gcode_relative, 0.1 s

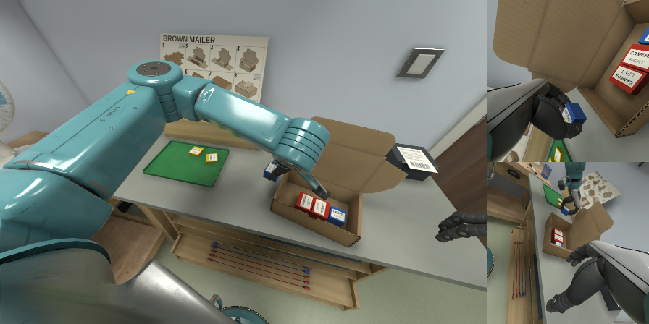R 410 -270 1033, 1 0 -100, 50 86 0, 85, tips 15 -3 124, 21 97 125, 4 97 125. L 475 114 990, 1 38 -93, -100 3 0, 35, tips 15 -21 124, 21 -71 125, 4 -72 125. Base. Head 29 44. Camera 153 39 1335, 63 35 -70, 48 -88 0

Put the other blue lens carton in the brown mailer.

T1 G91 G1 X0.0 Y0.0 Z0.0 A0.0 B0.0 C0.0 S84.5
T2 G91 G1 X1.4 Y-19.0 Z-3.3 A0.0 B0.0 C0.0 S20.2
